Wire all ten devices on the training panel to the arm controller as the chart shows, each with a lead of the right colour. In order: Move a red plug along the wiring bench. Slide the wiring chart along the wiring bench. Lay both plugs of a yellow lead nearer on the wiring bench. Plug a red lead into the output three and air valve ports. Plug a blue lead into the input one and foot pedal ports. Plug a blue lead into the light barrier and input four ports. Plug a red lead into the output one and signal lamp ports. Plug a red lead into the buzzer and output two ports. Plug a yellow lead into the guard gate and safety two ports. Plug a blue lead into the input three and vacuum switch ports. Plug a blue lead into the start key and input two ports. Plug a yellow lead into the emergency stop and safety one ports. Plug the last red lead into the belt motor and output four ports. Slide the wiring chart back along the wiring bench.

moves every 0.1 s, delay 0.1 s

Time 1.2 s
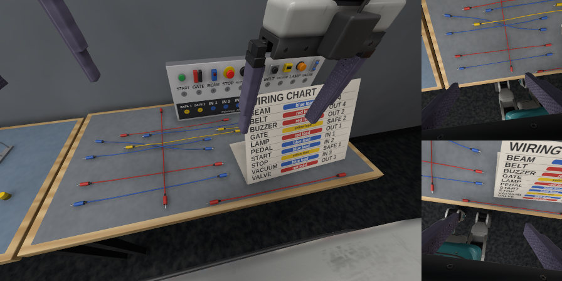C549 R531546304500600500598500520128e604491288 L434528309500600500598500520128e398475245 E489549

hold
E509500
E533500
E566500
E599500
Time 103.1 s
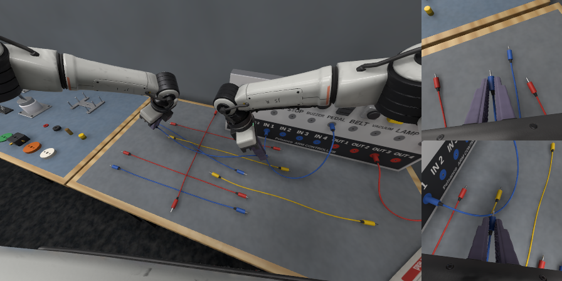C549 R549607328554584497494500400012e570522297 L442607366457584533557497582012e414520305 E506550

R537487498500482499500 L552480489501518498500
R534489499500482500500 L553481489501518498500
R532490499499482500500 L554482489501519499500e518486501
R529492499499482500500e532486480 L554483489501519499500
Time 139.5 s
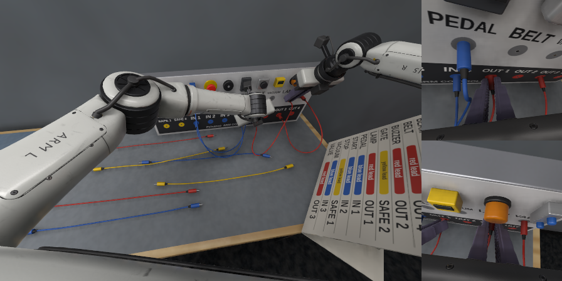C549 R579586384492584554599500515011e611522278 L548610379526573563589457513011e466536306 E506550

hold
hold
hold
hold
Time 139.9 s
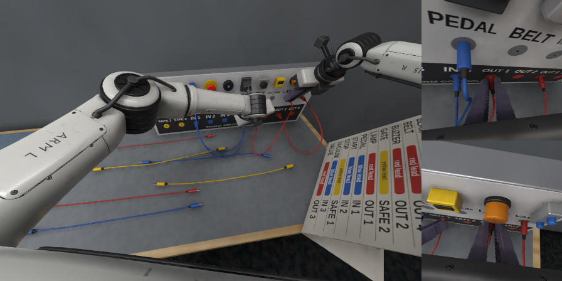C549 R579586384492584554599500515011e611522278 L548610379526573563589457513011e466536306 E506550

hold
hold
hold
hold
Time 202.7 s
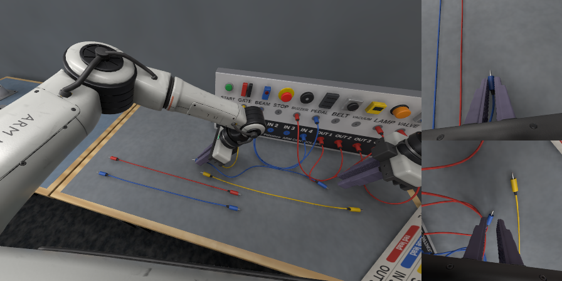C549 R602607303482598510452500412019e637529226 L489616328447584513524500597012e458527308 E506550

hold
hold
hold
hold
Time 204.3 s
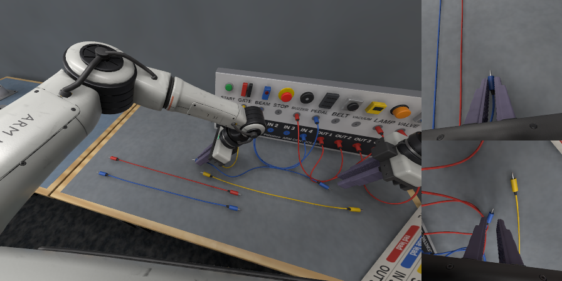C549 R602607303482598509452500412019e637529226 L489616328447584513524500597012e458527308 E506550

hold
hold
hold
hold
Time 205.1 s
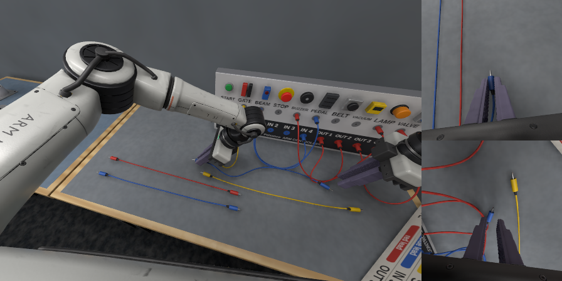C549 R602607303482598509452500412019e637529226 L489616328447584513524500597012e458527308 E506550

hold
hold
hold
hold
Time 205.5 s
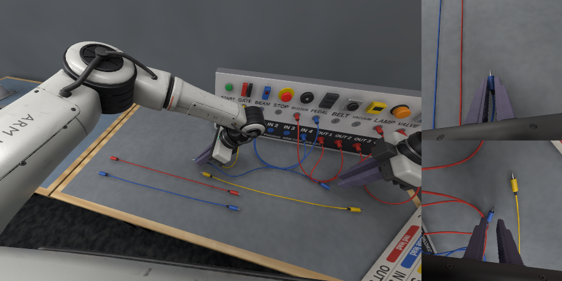C549 R602607303482598509452500412019e637529226 L489616328447584513524500597012e458527308 E506550

hold
hold
hold
hold
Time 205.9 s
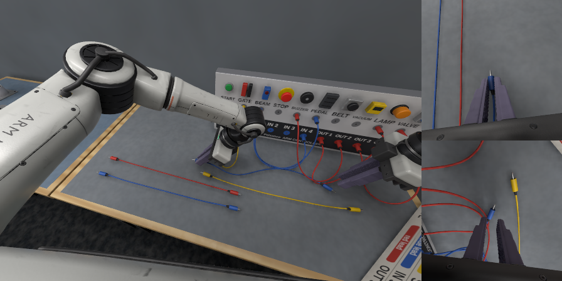C549 R602607303482598509452500412019e637529226 L489616328447584513524500597012e458527308 E506550

hold
hold
hold
hold
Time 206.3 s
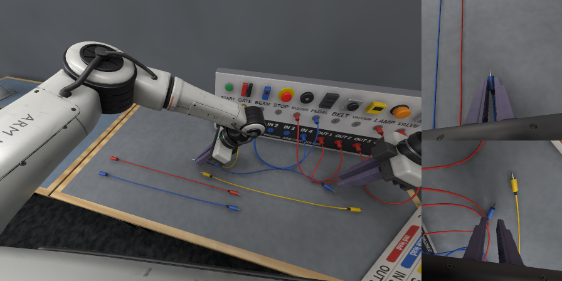C549 R602607303482598509452500412019e637529226 L489616328447584513524500597012e458527308 E506550

hold
hold
hold
hold
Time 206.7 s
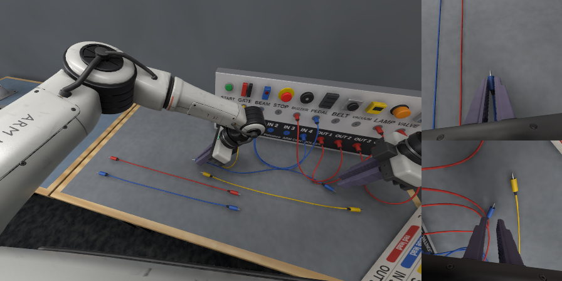C549 R602607303482598509452500412019e637529226 L489616328447584513524500597012e458527308 E506550

hold
hold
hold
hold
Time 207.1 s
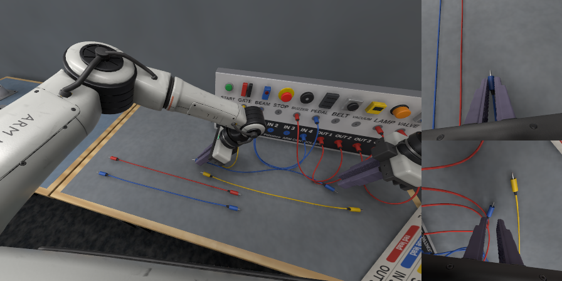C549 R602607303482598509452500412019e637529226 L489616328447584513524500597012e458527308 E506550

hold
R498507501499505499497
R497515501498510497500
R496519501497512495500
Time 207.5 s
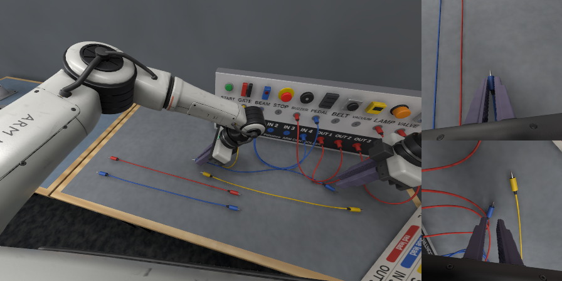C549 R601609303484598509447499415019e637529227 L489616328447584513524500597012e458527308 E506549

R496519502497513495500
R497518502498510496500
R498517501499506498500
R499517501e500506506
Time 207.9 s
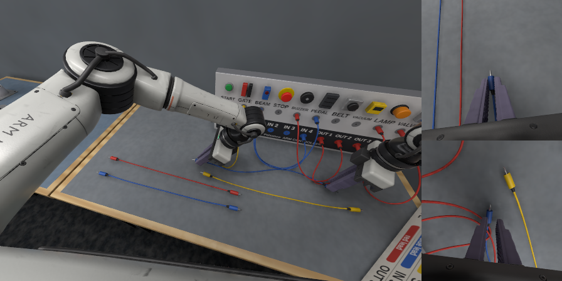C549 R600618304492599507434500425016e636528234 L489616328447584513524500597012e458527308 E506550

R499516501
R499511500
R497510498499500501483
hold
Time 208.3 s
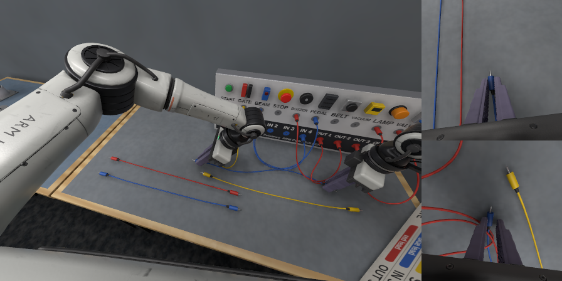C549 R601621306493599509433502426018e636530236 L489616328447584513524500597012e458527308 E506549

R495509495
hold
hold
hold
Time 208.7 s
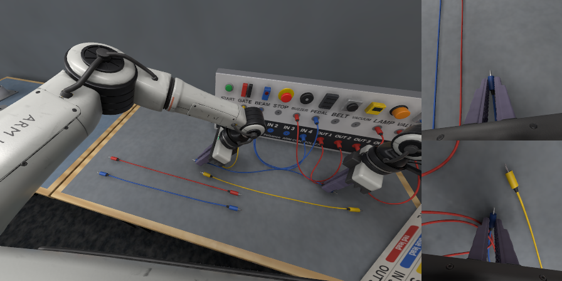C549 R600622305492599508433501426011e636530236 L489616328447584513524500597012e458527308 E506550

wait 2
R499500497500497501500
R499496497500494500500
R500495495500489500500
R500496494501485500500
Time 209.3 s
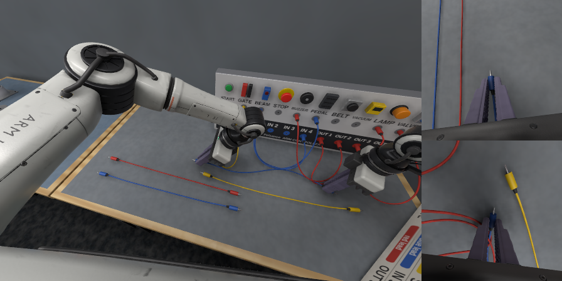C549 R599621304492599508436501423011e636530235 L489616328447584513524500597012e458527308 E506550

R501499492500484500500
R501500491500483500500
R500500490499483500500
R500501491499484500500
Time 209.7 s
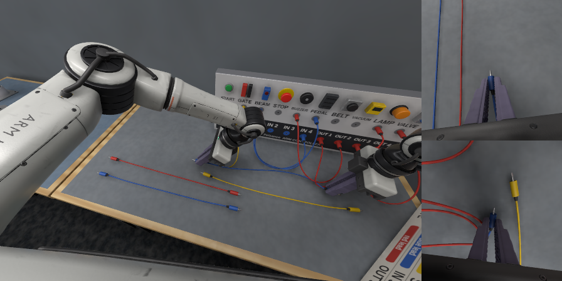C549 R600620301490599506456502410011e636531231 L489616328447584513524500597012e458527308 E506549

R500503493499488500500
R500504495500492500500
R500503497500496500500
R500502498
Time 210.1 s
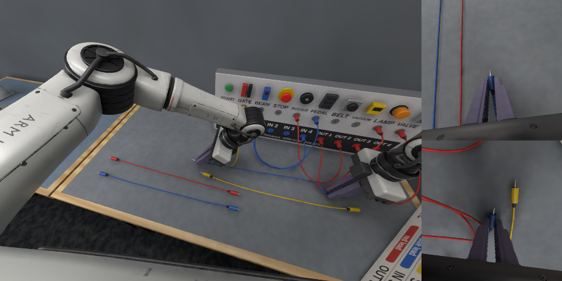C549 R600621298489599504474501404011e636531230 L489616328447584513524500597012e458527308 E506549

hold
hold
L503496498500506500500
L506491496500511500500
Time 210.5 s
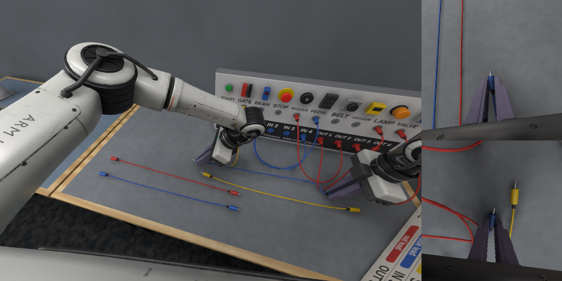C549 R600622298489599504475501403011e636531230 L489616328447584513524500597012e458527308 E506550

L509488494500515500500
L511488493500517500500
L512489492500517500500
L514490493500517500500
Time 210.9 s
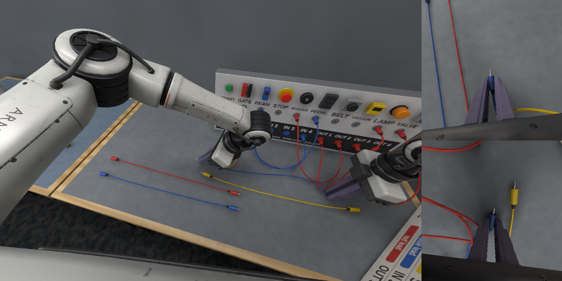C549 R600622298489599504475501403011e636531230 L492612326451584524544500590012e458522308 E506549

L515491493499517500500
L516492493499517500500
L517493493500517500500
L516493493500517500500
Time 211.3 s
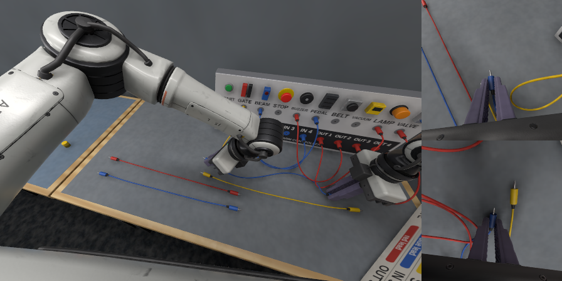C549 R600622298489599504474501403011e636531230 L499608323459584535566500576012e460518306 E506549

L513495494500513500500
L509497496500509500500
L505498498
hold
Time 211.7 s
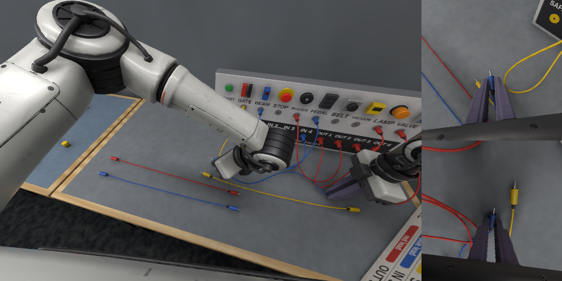C549 R600622298489599504474501403011e636531230 L505606320467584543579500561012e462515305 E506549

L500500500500500500500
hold
hold
R501500501500506500500
R503499503500512500500
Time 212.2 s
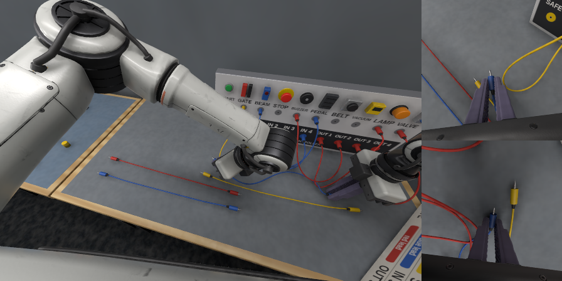C549 R600622298489599504473501404011e636531230 L505605320467584544580500560012e462515305 E506549

R504499505500516500500
R504500505500518500500
R504500505500518500500
R504500505500518500500
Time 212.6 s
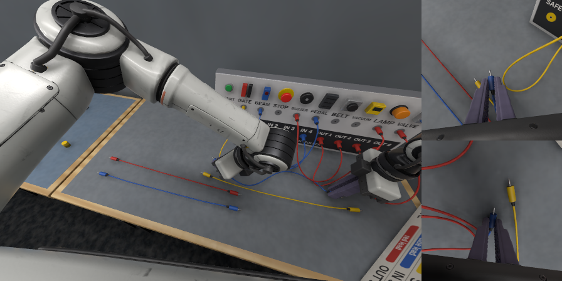C549 R601622300491599506450501413011e636531230 L505605320467584544580500560012e462515305 E506550

R504501504500515500500
R503501503500511500513
R501500501500506500500
R500500500
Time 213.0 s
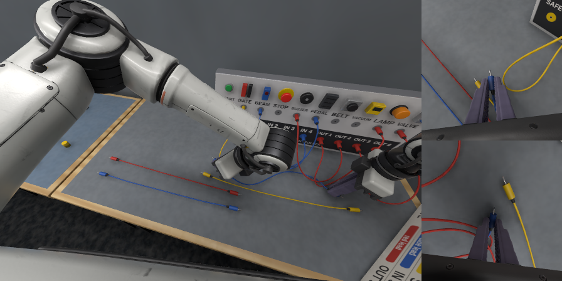C549 R603622301492599508434501425011e636532230 L505605320467584544580500560012e462515305 E506550

hold
hold
hold
R500499500
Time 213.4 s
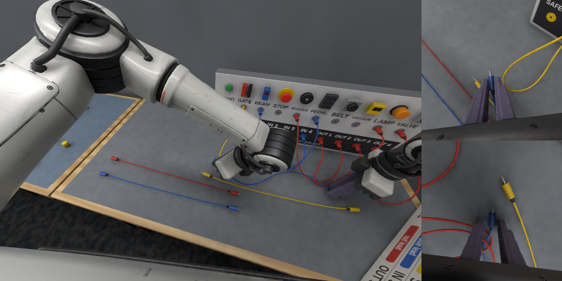C549 R603622301492599508434501425024e636532230 L505605320467584544580500560012e462515305 E506550

R501493500498499497500e499494506
R501487500496498493500e497490513
R500489500493496490500
R501493499491495488500
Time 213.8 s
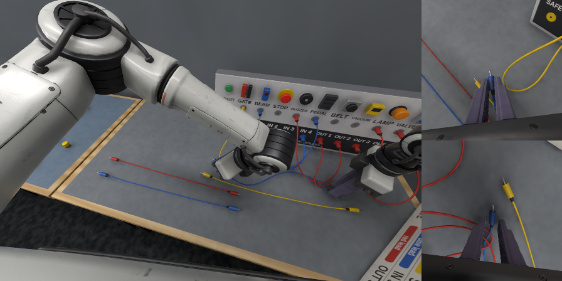C549 R603619301499600504435502424024e636529233 L505606320467584544580500560012e462515305 E506549

R502495499491494487500
R502496499491494487500
R501497499490495487500
R501496499490495487500
